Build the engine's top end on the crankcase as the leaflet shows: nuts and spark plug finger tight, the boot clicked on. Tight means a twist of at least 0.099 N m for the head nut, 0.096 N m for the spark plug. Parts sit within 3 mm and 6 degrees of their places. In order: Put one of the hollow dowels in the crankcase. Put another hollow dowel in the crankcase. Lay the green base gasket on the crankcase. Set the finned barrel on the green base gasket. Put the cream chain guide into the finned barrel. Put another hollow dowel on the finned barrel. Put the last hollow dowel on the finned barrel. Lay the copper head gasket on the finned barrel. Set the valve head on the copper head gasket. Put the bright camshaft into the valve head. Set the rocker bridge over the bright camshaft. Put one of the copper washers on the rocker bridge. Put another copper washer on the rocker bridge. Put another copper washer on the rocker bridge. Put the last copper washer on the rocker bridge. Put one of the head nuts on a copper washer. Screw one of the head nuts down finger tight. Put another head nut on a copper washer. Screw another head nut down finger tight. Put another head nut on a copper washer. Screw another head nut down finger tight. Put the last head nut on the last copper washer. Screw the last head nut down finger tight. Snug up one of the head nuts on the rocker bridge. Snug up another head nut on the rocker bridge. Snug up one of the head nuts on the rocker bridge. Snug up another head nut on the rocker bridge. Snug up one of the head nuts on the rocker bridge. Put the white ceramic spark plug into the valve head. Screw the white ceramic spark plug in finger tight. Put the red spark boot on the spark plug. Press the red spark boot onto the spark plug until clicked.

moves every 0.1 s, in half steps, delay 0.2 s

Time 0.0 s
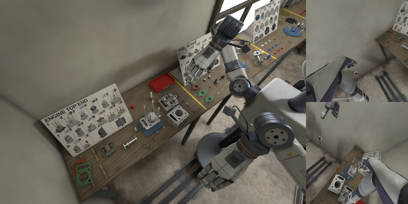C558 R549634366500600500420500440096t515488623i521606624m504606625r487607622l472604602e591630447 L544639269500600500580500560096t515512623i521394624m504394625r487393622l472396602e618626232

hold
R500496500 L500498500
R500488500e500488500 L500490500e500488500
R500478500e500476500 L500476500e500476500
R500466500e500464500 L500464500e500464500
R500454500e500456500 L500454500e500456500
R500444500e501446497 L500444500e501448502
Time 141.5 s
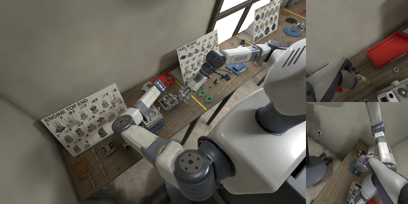C558 R550675368500600500419500441096t514472614i521621615m504622615r487623612l472618591e647628401 L490718404505600504562500421000t515460624i516443625m506456565r491459558l479459553e465653309

L501448499
L500440500m500499499r500498499
L496430496
L490424487e473462492
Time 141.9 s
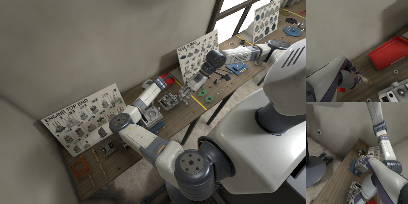C558 R550675368500600500419500441096t514472614i521621615m504622615r487623612l472618591e647628401 L491710404505600505562500421000t515460624i516443625m506456563r490459556l478458551e462650310

L481420474e464458482
L474420464e458458471
L466424453e454464458
L463430444499502499500e454466449
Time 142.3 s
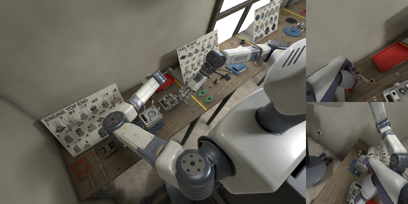C558 R550675368500600500419500441096t514472614i521621615m504622615r487623612l472618591e647628401 L488695401505600505562501421000t515460624i516443625m506455563r490457556l478458551e458644308

L462442437e455470441
L460452433e456474437
L459466428500502500500e459480428
L456478423e461484418
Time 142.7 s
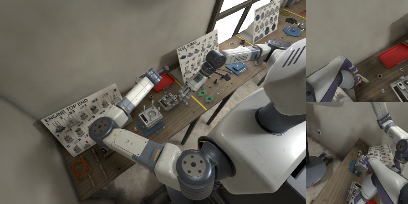C558 R550675368500600500419500441096t514472614i521621615m504622615r487623612l472618591e647628401 L483684391506600505561500421000t515460624i516443625m506455563r490457556l478458551e449637299

L457486420500504500500e465484412
L458490416
L465492412500504500500
L475494407497504500500
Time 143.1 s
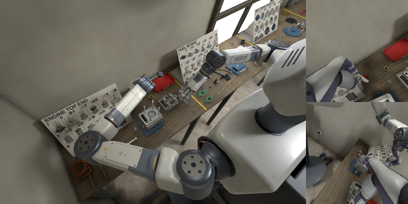C558 R550675368500600500419500441096t514472614i521621615m504622615r487623612l472618591e647628401 L474678375506600505560501420000t515460624i516443625m506455563r490457556l478458551e442634284

L496498409
L519502416
L538506427
L548508437e499498470
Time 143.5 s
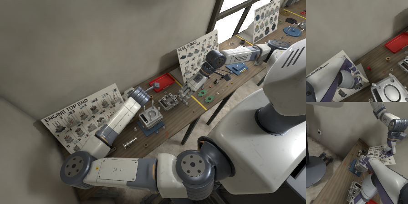C558 R549675368500600500419500441096t514472614i521621615m504622615r487623612l472618591e647628401 L470677360506600504558500419000t515460624i516443625m506455563r490457556l478458551e438631266

L548510449
L543512459
L535514470
L526512478
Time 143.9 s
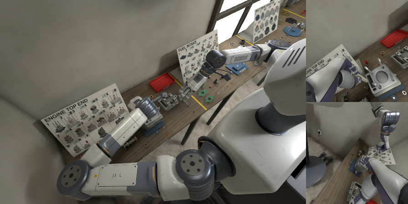C558 R550675368500600500419500441096t514472614i521621615m504622615r487623612l472618591e647628401 L479679346505600504558500419000t515460624i516443625m506455563r490457556l478458551e438631259

L519512485
L513508490500502500500
L509506495
hold
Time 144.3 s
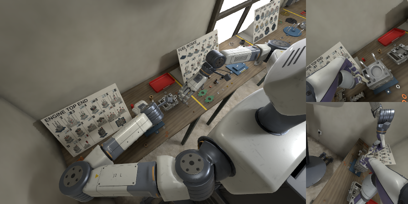C558 R550675368500600500419500441096t514472614i521621615m504622615r487623612l472618591e647628401 L484681342506600504558500419000t515460624i516443625m506455563r490457556l478458551e438634258

hold
L500500500
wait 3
L500502500503502500500
L500506500504504502500
L500508497504504502500
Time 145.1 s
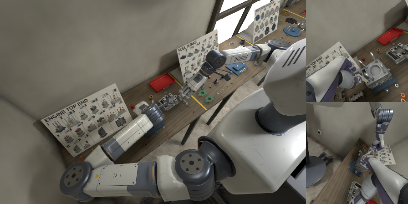C558 R550675368500600500419500441096t514472614i521621615m504622615r487623612l472618591e647628401 L485682342506600504558500418000t515460624i516443625m506455563r490457556l478458551e438634258

L501506499504504502500
L501506499504504502500
L500506500
L500506500501502501500
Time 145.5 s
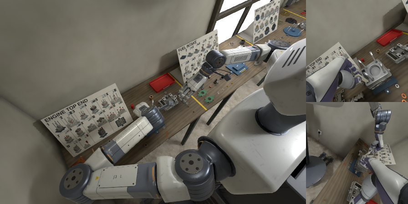C558 R550675368500600500419500441096t514472614i521621615m504622615r487623612l472618591e647628401 L484683342505600506556503417000t515460624i516443625m506455563r490457556l478458551e438635256

hold
hold
hold
hold
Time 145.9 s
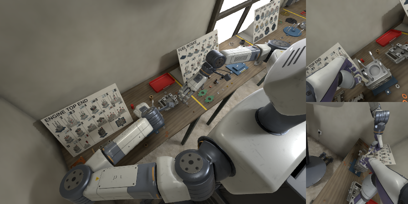C558 R550675368500600500419500441096t514472614i521621615m504622615r487623612l472618591e647628401 L485684342504600508554504416000t515460624i516443625m506455563r490457556l478458551e439635256

L499502499
hold
L499504499
L500506500
L500508500
L500508500t502490497
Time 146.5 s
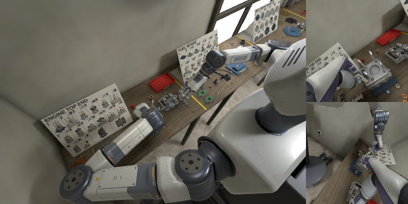C558 R550675368500600500419500441096t514472614i521621615m504622615r487623612l472618591e647628401 L484684341504600508554504416000t515460624i516443625m506455563r490457556l478458551e439635255

L499510499
L500512500
L500512500
L499510501
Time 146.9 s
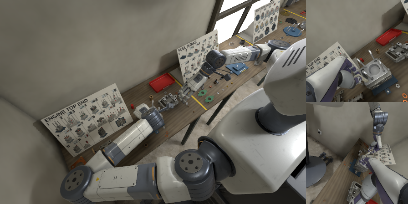C558 R550675368500600500419500441096t514472614i521621615m504622615r487623612l472618591e647628401 L484686341504600508554504416000t515460624i516444625m506455563r490457556l478458551e439636255

L497510500
L499508499
L500508500
hold
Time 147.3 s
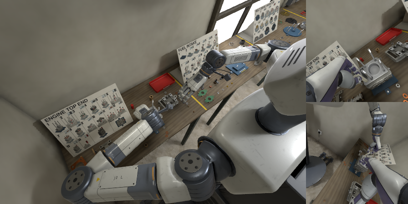C558 R550675368500600500419500441096t514472614i521621615m504622615r487623612l472618591e647628401 L484688341504600508554504416000t515460624i516444625m506455563r490457556l478458551e439637255

L501502501
hold
hold
hold
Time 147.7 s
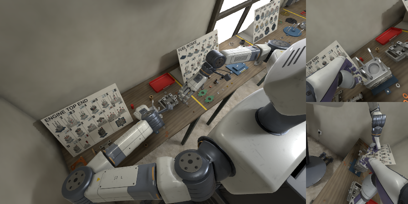C558 R550675368500600500419500441096t514472614i521621615m504622615r487623612l472618591e647628401 L484689341504600508554504416000t515460624i516444625m506455563r490457556l478458551e439637255

L500504500
L499510501
L499518499
L500524497
L500528497
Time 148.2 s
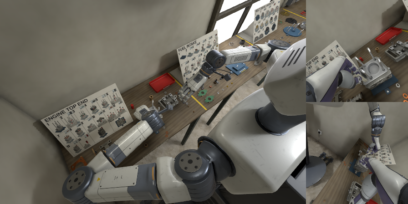C558 R550675368500600500419500441096t514472614i521621615m504622615r487623612l472618591e647628401 L484689341504600508554504416000t516460624i516444625m506455563r490457556l478458551e439637255

L500530500e501508501
L500532500
L503532500
L503528500
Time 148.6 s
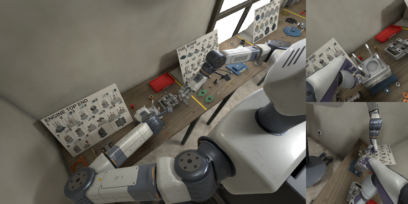C558 R550675368500600500419500441096t514472614i521621615m504622615r487623612l472618591e647628401 L484695341504600508554504416000t516460624i516444625m506455563r490457556l478458551e440639254

L503524500
L500516500
L500512500
hold
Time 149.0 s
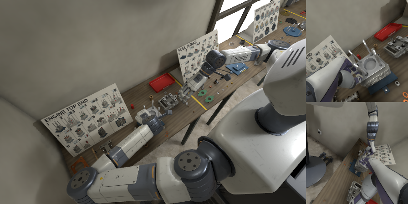C558 R550675368500600500419500441096t514472614i521621615m504622615r487623612l472618591e647628401 L485700341504600508554504416000t516460624i516444625m506455563r490457556l478458551e441642254

L500504500
hold
hold
hold
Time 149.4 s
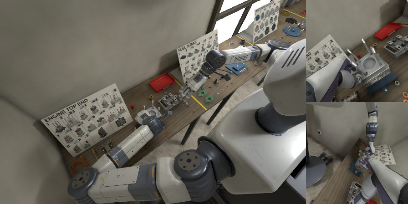C558 R550675368500600500419500441096t514472614i521621615m504622615r487623612l472618591e647628401 L485702341504600508554504416000t516460624i516444625m506455563r490457556l478458551e441642254

Lt501495498i501506498
Lt500499500i500501500
Lt500502500i500498500
Lt500504500i499496500
Lt500509500i499492500m500500502r500501502l500501501
Lt500509500i499492500m500503504r500503503l500500503
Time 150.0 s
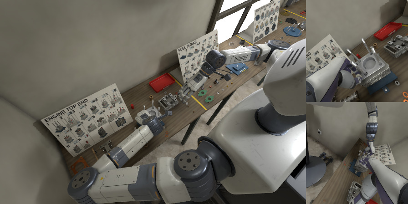C558 R550675368500600500419500441096t514472614i521621615m504622615r487623612l472618591e647628401 L485702341504600508554504416000t515462625i516442625m506455563r490457556l478458551e441642254

L499500501t500506500i500497500m500500505r500502506l500501503
Lm500502505r500501504l501502506
Li500501500m500500507
Lr500500502l500500503
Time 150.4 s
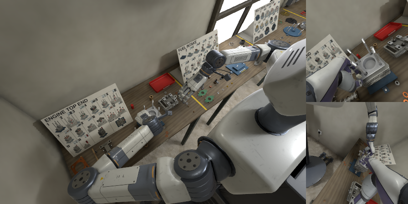C558 R550675368500600500419500441096t514472614i521621615m504622615r487623612l472618591e647628401 L485702341504600508554504416010t515471625i515434625m507457566r490460559l478459553e441642254

Lm500499504r500500502l500500502
Lr500500502
Lr500500502
Lr500500502l501500501
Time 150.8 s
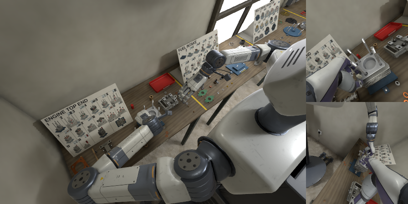C558 R550675368500600500419500441096t514472614i521621615m504622615r487623612l472618591e647628401 L484702341504600508554504416010t515471624i515435625m507457573r490460563l478461559e441642254

L494496494r500500502
L489488488
L479480481
L471476475
L461478462500504500500
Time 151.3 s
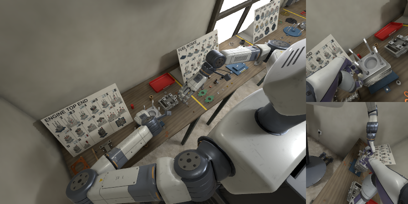C558 R550675368500600500419500441096t514472614i521621615m504622615r487623612l472618591e647628401 L483701340504600508554504416010t515471624i515435625m507457574r490460566l479461560e441641253

L452482449499508501500
L445494434497516503500
L441506424497522503500
L441516415496528501500
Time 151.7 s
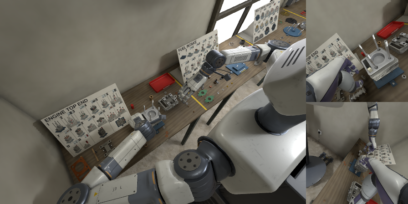C558 R550675368500600500419500441096t514472614i521621615m504622615r487623612l472618591e647628401 L475697333504600507551504414010t515471624i515435625m507457574r490460566l479461560e440634242

L441516412497530503500
L441516412496530504500
L440516411496528504500
L440524411494528503500
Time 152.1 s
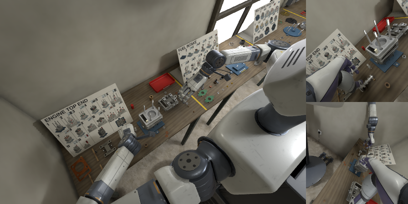C558 R549675368500600500419500441096t514472614i521621615m504622615r487623612l472618591e647628401 L464699316502600504535503406010t515471624i515435625m507457574r490460566l479461560e445621221

L440534414497526503500
L445550420497520503500
L448564425499514501500
L460572438499510501500
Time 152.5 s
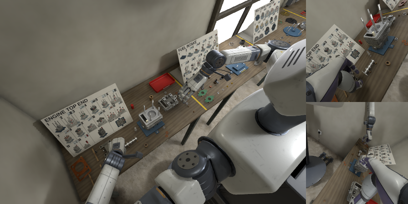C558 R550675368500600500419500441096t514472614i521621615m504622615r487623612l472618591e647628401 L453704300501600501518501402010t515471624i515435625m507457574r490460566l479461560e453609209

L469574450
L480566461
L482556470
L485542478
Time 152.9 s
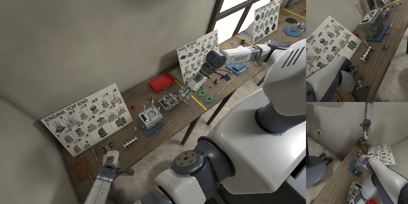C558 R550675368500600500419500441096t514472614i521621615m504622615r487623612l472618591e647628401 L446716289500600500512500401010t515471624i515435625m507457574r490460566l479461560e453608209

L489532486
L495518491
L499510496500500500500
hold
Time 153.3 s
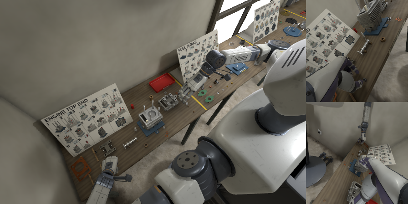C558 R550675368500600500419500441096t514472614i521621615m504622615r487623612l472618591e647628401 L443725284500600500512500401010t515471624i515435625m507457574r490460566l479461560e452612210

L500504497
hold
hold
hold
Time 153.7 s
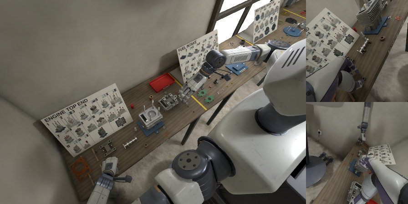C558 R550675368500600500419500441096t514472614i521621615m504622615r487623612l472618591e647628401 L443727283500600500512500401010t515471624i515435625m507457574r490460566l479461560e452613210

Lt499501500i500498500m499500501
Lt499509502i500488503m499500510
Lt499524502i501478502m498486535
Lt500534500i504469500m498463547
Lt501531497i504472497m499442538
Lt501519496i506482496m502457516
